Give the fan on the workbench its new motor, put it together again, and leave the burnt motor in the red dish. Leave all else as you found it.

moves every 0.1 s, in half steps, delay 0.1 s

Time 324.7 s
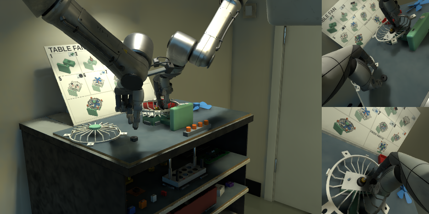C514 R502570536501600501448499585011t515530634i518567636m507548569r489545562e579465545 L481569481500600500538500407019t514474634i516425635m507454580r489456571e440468406

R504502498497378500500i499502500m500499502r500500501
R504502501496390502500t500501500i499502500m500499505r500499505
R509502502496434502500i499502500m500500506r500499506
R507498501496476502500i499501500m500500506r500499506
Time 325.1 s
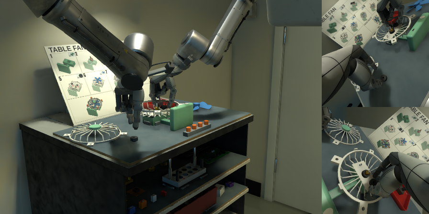C514 R502571536501600502403500525014t515528634i518570636m507547570r489544562e590461550 L481569482500600500538500407019t514474634i516425635m507454580r489456571e440468406

Rm499500505r500500504
Rm500500502r500500503
R501498498500500500500m500500502
Ri499499500m500501502
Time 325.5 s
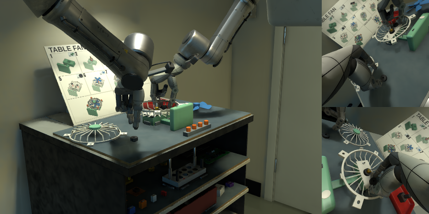C514 R503571536500600500400500505013t515529634i517571636m507546578r489543570e593462550 L481569482500600500538500407019t514474634i516425635m507454580r489456571e440468406

Rt501503500i500495500r500500501
R500498500t501505500i500494500
Ri501493499m500500501
R501498498500502500500t500499500i501493500
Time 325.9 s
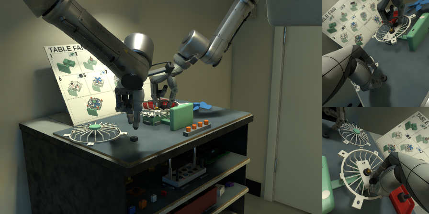C514 R503571536500600500400500505009t515532634i517567636m507547580r489543571e592462550 L481569482500600500538500407019t514474634i516425635m507454580r489456571e440468406

Rt500504499i500495499
R501500498500502500500t501511497i502489496m500500497r500500497
R501500498500532500500t502519494i503483493e486498495
R501498498500578500500t502520494i503482493m500500496r500500497e469498488
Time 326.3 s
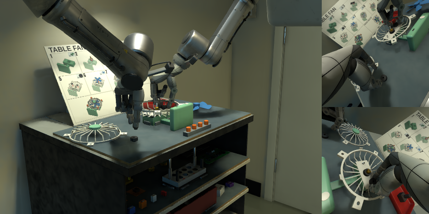C514 R503571536500600500400500509008t515532634i517564635m507547579r489543570e592462550 L481569482500600500538500407019t514474634i516425635m507454580r489456571e440468406

R501498498502608501500t502520494m500500497r500500497e452506481
R501498498503618500500t502519494m500500497r500500497
R501498498503620500500t502520494i503484494m500500497r500500497e436530465
R502498497501620498500t502520494m500500497r500500497e429538458
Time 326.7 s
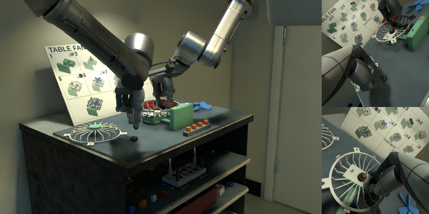C514 R503571537499600499436500577007t516532634i517563635m507547575r489543566e585464547 L481569482500600500538500407019t514474634i516425635m507454580r489456571e440468406

R502498497502620497500t502519494m500500497r500501497e427540451
R501498496502620497500t502520494m500500497r500501497
R501498496502590497500t502520494m500500497e446536456
R501498496502542497500t502520494m500500497r500501498
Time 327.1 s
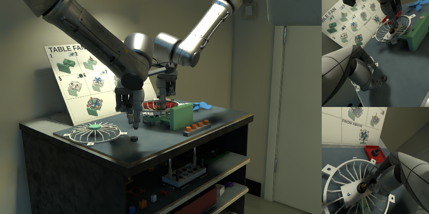C514 R503571536499600499516501599007t516533634i518564635m507548571r489544562e572472539 L481569482500600500538500407019t514474634i516425635m507454580r489456571e440468406

Rt502519494m500501497
Rt502518494r499502499
Rt502517495
Rt501508498i501492498r500501500
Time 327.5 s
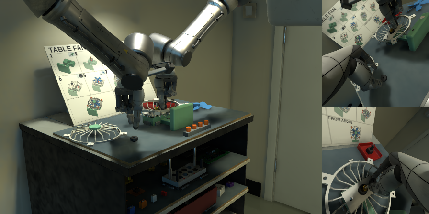C514 R503571536500600500526500597007t516533634i518564635m507549568r489546560e568473536 L481569482500600500538500407019t514474634i516425635m507454580r489456571e440468406

Rt500499500i500501500m500499501r501499500
R498498499502470501500
R498498499502422501500
R502496501499390502500t500499500i500500499e554458544
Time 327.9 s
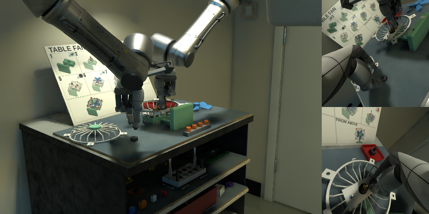C514 R503571536500600501510499600009t516532634i517567636m507548569r490546561e569473537 L481569481501600500538500407019t514474634i516425635m507454580r489456571e440468406

R504492501497380500500t500498500
R506492499499378502500t500496500i500504500e570460544
R503496500499380502500e566470536
R504500498497380500500t500499500
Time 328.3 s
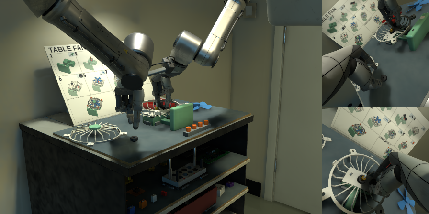C514 R502570536500600501430499571013t515529634i517568635m507548569r490545560e581464546 L481569481500600500538500407019t514474634i516425635m507454580r489456571e440468406

R506502499496380502500t500501500i499502500m500499505r500499505e556500523
R507502501496410502500m500499507r500499506
R508502503497458500500m500499507r500499506
Rm500500502r500499506
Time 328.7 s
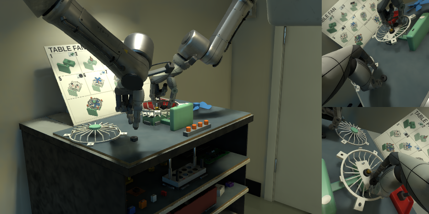C514 R503571536500600501401500510014t515529634i517571635m507547573r490544565e591461550 L481569482500600500538500407019t514474634i516425635m507454580r489456571e440468406

Rm500500502
R501496498499500502500m499501504r500500503
Rt501504500i500497500m499501505
Rt501505500i500496500
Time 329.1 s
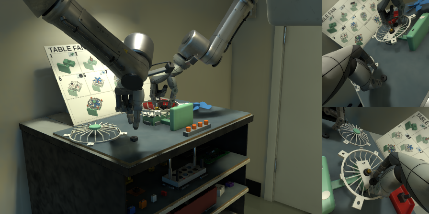C514 R503571536500600500400500505014t515529634i517571635m507547578r490544571e592462550 L481569482500600500538500407019t514474634i516425635m507454580r489456571e440468406

Ri500496500
Rt500499500i500495500
R501498498500502500500i500495500
Ri500497500
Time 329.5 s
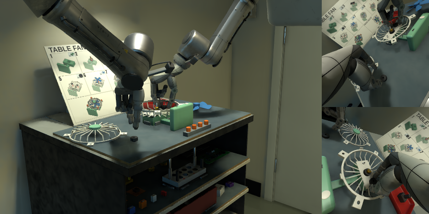C514 R503571536500600500400500506010t515531634i517567636m506547580r490544571e592462550 L481569482500600500538500407019t514474634i516425635m507454580r489456571e440468406

R501500498500532500500t501508498i501494498m500500499
R501500498499578502500t501514497i502489496m500500496r500500497e475504490
R503498500500610500500t501513497i501491497
R501498498501618498500t501514496i501490496m500500497r499500497e442518473
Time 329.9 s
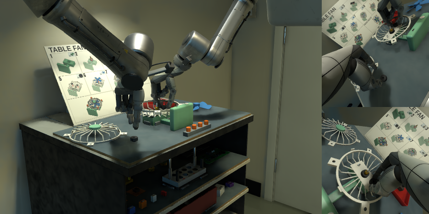C514 R503571536499600499409500542007t516532634i517564635m507547578r490544569e590462550 L481569482500600500538500407019t514474634i516425635m507454580r489456571e440468406

R502498497504620498500t502516496i502489496m500500497r499500497e430528463
R502498497504620498500t501517495i502487495m500500497r500500497e427538457
R502498497504620498500t502519494i503485494m500500497r500501497e425542450
R501498496502620497500t501519494m500500497r500501497
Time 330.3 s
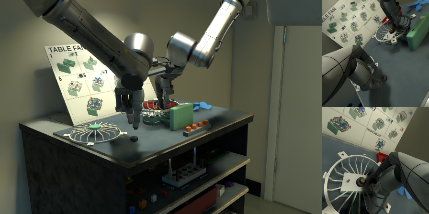C514 R503571537499600499474501597007t516532634i517564635m507548574r489544565e578467544 L481569482500600500538500407019t514474634i516425635m507454580r489456571e440468406

R501498496502590497500t501519494m500500497r500501497
R501498496502542497500t502518494m500500497r500501497
Rt502517494m500500497
Rt502517495m500500497r500501498
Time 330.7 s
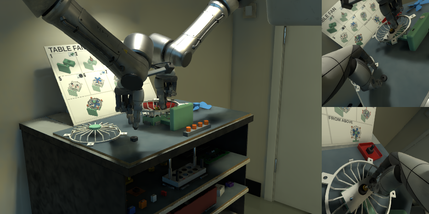C514 R503571536500600500526500597006t516534634i518565635m507548571r489545562e569475536 L481569482500600500538500407019t514474634i516425635m507454580r489456571e440468406

Rt501516495
Rt501508498i501492498m500501500
Rt500499500i500500501m500500502r500499501
R500496500499470502500i500501500e509482512
R499496502499422502500
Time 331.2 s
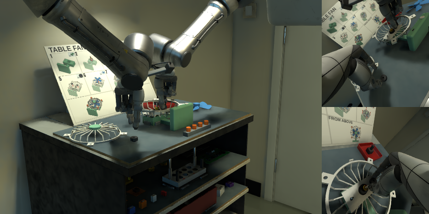C514 R503571536500600501525499597008t516533634i518566636m507548569r489546560e569475536 L481569481500600500538500407019t514474634i516425635m507454580r489456571e440468406

R502496501499390502500t500499500i500500499e554458544
R504492498499380502500t500499500i500501500e563454546
R506492499499380502500t500498500i500502500e570456544
R506496499499380502500e567468537
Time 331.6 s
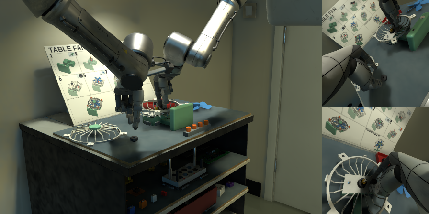C514 R502570536500600500457500590011t515531634i518567635m507548571r489545561e578466544 L481569481500600500538500407019t514474634i516425635m507454580r489456571e440468406

R504500498499378502500
R504504501497380500500
R506504502496410502500
R507500501496458502500
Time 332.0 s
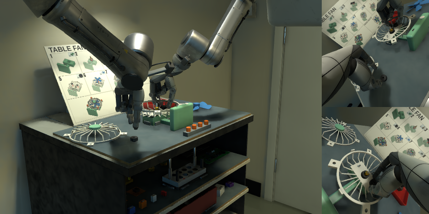C514 R502570536501600501403500524013t515529634i518568635m507548571r489545561e590461549 L481569482500600500538500407019t514474634i516425635m507454580r489456571e440468406

R504498501t500501500i500501500r500500501
Ri499502500m500499504r500499505
Ri498502500m500499506r500498509
Rt501503500i499498500m500500509r500499509
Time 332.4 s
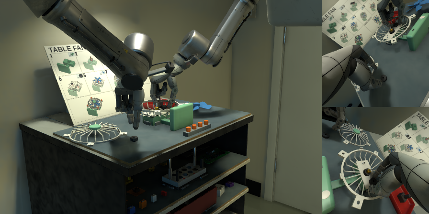C514 R503571536500600500400500505012t515530634i518569635m507548571r489545563e592462550 L481569482500600500538500407019t514474634i516425635m507454580r489456571e440468406

Rt501504500m500500506
Rt501504500i500496500r500500502
Rt500499500i500496500
R501498498500502500500i500496500
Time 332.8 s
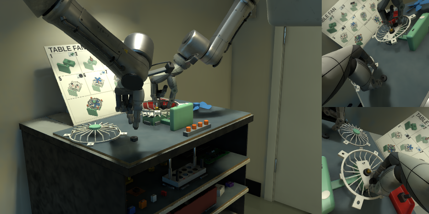C514 R503571536500600500400500506009t515532634i517567635m507547580r489544572e593462550 L481569482500600500538500407019t514474634i516425635m507454580r489456571e440468406

Rt500502500i500499500
R501500498500532500500t501510498i501493498m500500499r500500498e486498495
R501498498500578500500t501517496i502486495m500500496r500500497
R501498498500608500500t502519494i503483494r500500497e452510481
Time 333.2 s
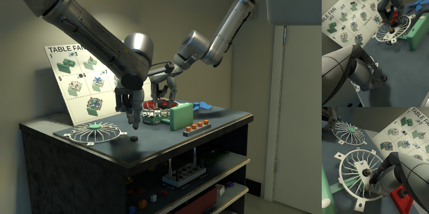C514 R503571536500600499403500523008t515532634i517565635m507547579r489543571e592462550 L481569482500600500538500407019t514474634i516425635m507454580r489456571e440468406

R501498498503618500500t502519494i503485494m500500497r500500497e438518472
R501498498503620500500t502520494i503484494m500500497r500500497e431530465
R502498497502622497500t502520494i502485494m500500497r500500497e429538458
R501498496502622497500t502520494m500500497r500500497e425542450
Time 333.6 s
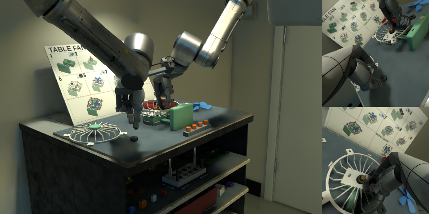C514 R503571537498600499454501589007t516532634i518563635m507547575r489543567e582465546 L481569482500600500538500407019t514474634i516425635m507454580r489456571e440468406

R500498497502620497500t502521494m500500497r500501497
R501498496502588497500t502520494m500500497r500501497e446536456
R501498496502542497500t502521494m500500497r500501497
Rt502519494m500500497r500501498
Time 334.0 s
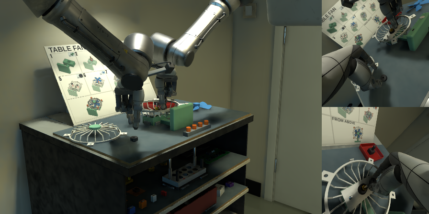C514 R503571536499600499524501597006t516534634i517565635m507547571r489544563e570474537 L481569481500600500538500407019t514474634i516425635m507454580r489456571e440468406

Rt502518494i503483494m500501498r500501498
Rt501517494r500501499
Rt501508498i501492498
Rt500500501i499500500m500499501r500499501
R500498500502468501500t500499500i499500500
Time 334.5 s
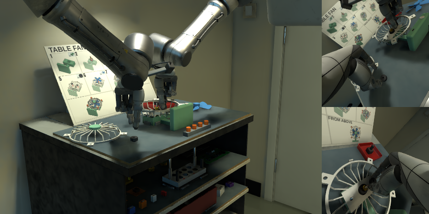C514 R503571536500600500526500597007t516534634i518565635m507548568r489546560e569474536 L481569481500600500538500407019t514474634i516425635m507454580r489456571e440468406

R499498502502420501500i500501500e532470530
R502496501499390502500t500499499
R503492500499382502500i500501499e563454546
R506494499499378502500t500498500i500503500e570458544
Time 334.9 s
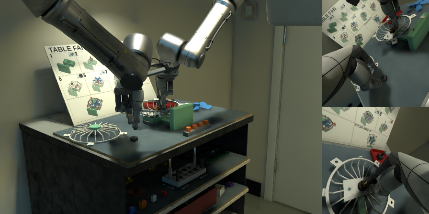C514 R502571536500600501478499598010t515531634i517567635m507547569r489545561e575469541 L481569481501600500538500407019t514474634i516425635m507454580r489456571e440468406

R504496498499378502500t500498500
R506500499497380500500i500502500
R504502501497380500500e554496522
R504502501496408502500m500500501
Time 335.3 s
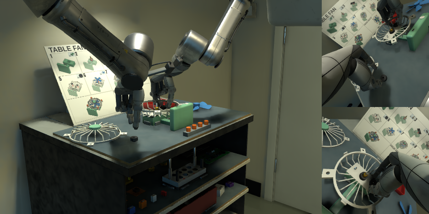C514 R502570536500600501411500545013t515529634i517569635m507547569r489545561e588462549 L481569482500600500538500407019t514474634i516425635m507454580r489456571e440468406

R507500501497456500500t500501500i499501500m500500504r500499504
Rm500500507r500499506
Ri499501500m500500503r500499506
Rt500501500i499501500m499500507r500500506
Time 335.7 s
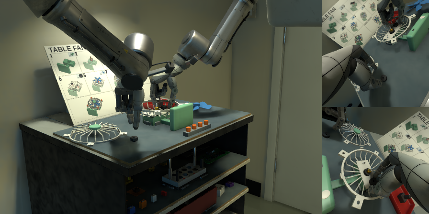C514 R503571536500600500400500505013t515529634i517571635m507547573r489544565e592462550 L481569482500600500538500407019t514474634i516425635m507454580r489456571e440468406

Rt501504500i500498500
R503498500499502502500t501505500i500496500
R501498498t501505500r500500501
Rt500499500i500496500
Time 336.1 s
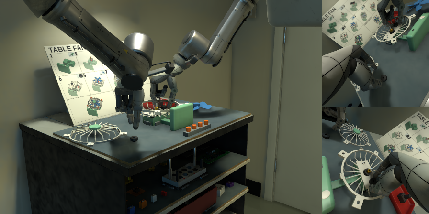C514 R503571536500600500400500505011t515531634i516571635m506546579r489543571e593462550 L481569482500600500538500407019t514474634i516425635m507454580r489456571e440468406

Ri500496500
R501498498500502500500i500496500
R501500498500532500500t500504499i500499499
R501500498500578500500t501511498i501493498m500500498r500500498e469500488
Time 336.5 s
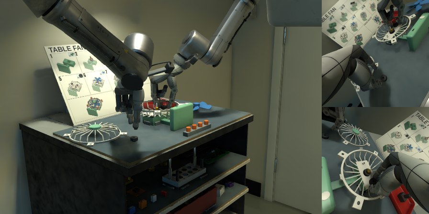C514 R503571536500600499400500509010t515530635i517566636m506547580r489543571e593462550 L481569482500600500538500407019t514474634i516425635m507454580r489456571e440468406

R501498498500610500500t502518495i502487495m500500496r500500497
R503496500503620500500t502520494i503484494r500500497e442520473
R501498498503620500500t502520494m500500497r500500497e431528465
R501498498504620498500t502520494m500500497r500500497
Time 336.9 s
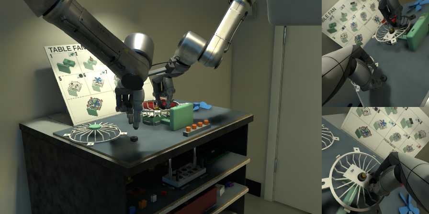C514 R503571536499600498428500569006t516533634i517564635m506547577r489543569e586464547 L481569482500600500538500407019t514474634i516425635m507454580r489456571e440468406

R502498497502620497500t502520494m500500497r500500497e425542450
R502498497502618497500t502521493i502486495m500500497r500501497
R501498496502590497500t502520494m500500497r500501497e446536456
R501498496502542497500t502520494m500500497r500501497
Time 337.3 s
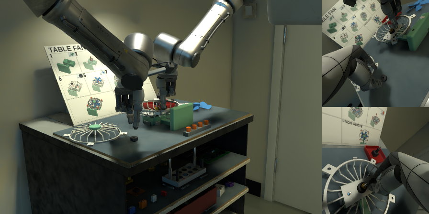C514 R503571536499600500516501599006t516534634i518564635m507547573r489544564e572473539 L481569482500600500538500407019t514474634i516425635m507454580r489456571e440468406

Rt502519494i502484494m500500497r500501497
Rt501518494m500500497
Rt501517494r500501499
Rt501508498i502492498m500501500
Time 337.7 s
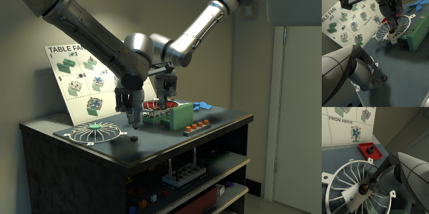C514 R503571536500600500525500597006t516534634i517565635m507547570r489545561e569474536 L481569482500600500538500407019t514474634i516425635m507454580r489456571e440468406

Rt500501500i501500500m500500502r500499501
R500498500500470500500t500499500i500501500r500499501
R499496502499422502500e534468531
R502494501499392502500t500499500i500500499
R506492499499380502500t500499500i500501500e563456546
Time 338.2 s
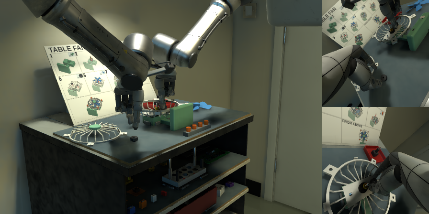C514 R502571536500600501499499600009t515532634i517567635m507547571r489545562e572471539 L481569481501600500538500407019t514474634i516425635m507454580r489456571e440468406

R506494499499380502500t500498499i500503500e568460543
R504496501499380502500t500498499
R504498501498378503500e561482529
R506502499496380502500
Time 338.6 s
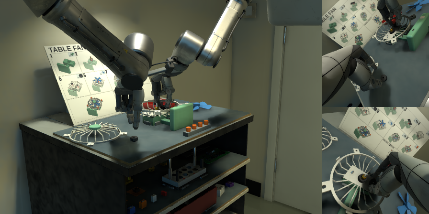C514 R502570536500600501423500563012t515530634i517569635m507547571r489545562e585463547 L481569482500600500538500407019t514474634i516425635m507454580r489456571e440468406

R507502501497410500500
R507502501497458500500r500500501
Ri499501500m500500502r500499505
Rt500501501r500499506
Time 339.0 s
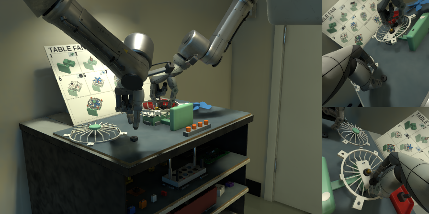C514 R503571536500600501400500506013t515529634i517569635m507547571r489545562e591461550 L481569482500600500538500407019t514474634i516425635m507454580r489456571e440468406

R503498500499500502500t500499501i499502501m500500508r500499508
Rt500502500i499498500m500500508
Rt501505500i500496500
Ri501494500
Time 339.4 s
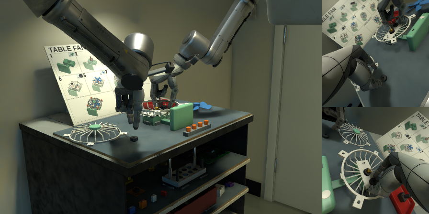C514 R503571536500600500400500506014t515529634i516571636m507547578r489543571e593462550 L481569482500600500538500407019t514474634i516425635m507454580r489456571e440468406

Rt501504500
R501498498500502500500t500499500i500495500
Rt500505499i500495499
R501498498500532500500t501512497i501489496m500500497r500500497
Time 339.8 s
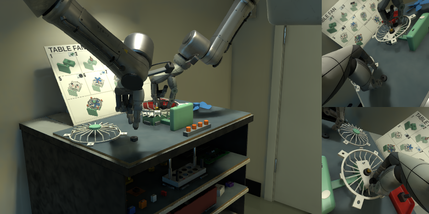C514 R503571536500600500400500506009t515532634i517567636m507547580r489543571e593462550 L481569482500600500538500407019t514474634i516425635m507454580r489456571e440468406

R500498500500578500500t502520494i503483493
R501498498500608500500t502520494m500500496r500500497e453508482
R501498498502618501500t502521493i503485494m500500497r500500497
R501498498503620500500t502521493m500500497r500500497e431530465
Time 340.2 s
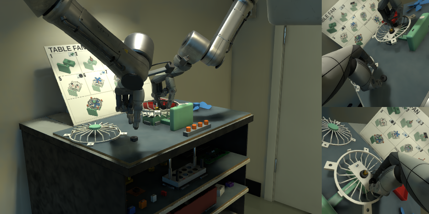C514 R503571536499600499414500551006t516533634i517564635m507547577r489543568e588463549 L481569482500600500538500407019t514474634i516425635m507454580r489456571e440468406

R501496498502620497500t502521494m500500497r500500497
R500496497502622497500t502520494i502485495m500500497r500501497e425542450
R500498497502620497500t502520494m500500497r500501497e424544444
R501498496502590497500t503521493m500500497r500501497
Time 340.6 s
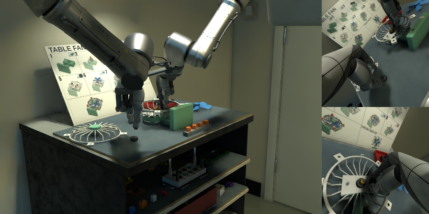C514 R503571537499600499485501599006t516533634i518564635m507547573r489544564e576470541 L481569482500600500538500407019t514474634i516425635m507454580r489456571e440468406

R501498496502542497500t502521493m500500497
Rt502520494i502483494m500500497r500501498
R500498500503502500500t502519494m500501498
Rt502519494m500501498r500502499
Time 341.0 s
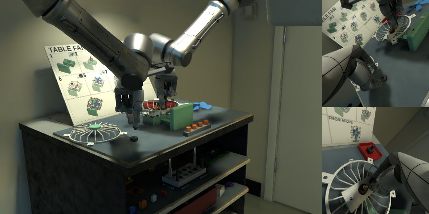C514 R504571536500600500525500597006t516534634i517565635m507547569r489545561e569475536 L481569482500600500538500407019t514474634i516425635m507454580r489456571e440468406

Rt502518494i503484494
Rt501509498i501492498m500499500r500501500
Rt500499500i500499500m500499501r500499500
R500498500499468502500i500501500
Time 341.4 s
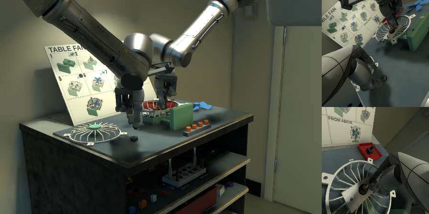C514 R503571536500600501526499597007t516534634i517566636m507548568r489547560e569475536 L481569481500600500538500407019t514474634i516425635m507454580r489456571e440468406

R499498502499420502500e536470533
R502494501500390500500t500499500i500500499
R504492501500382500500t500499500i500501500e561454545
R506492499499380502500t499497499i499505500m500500501r500499502e568460543
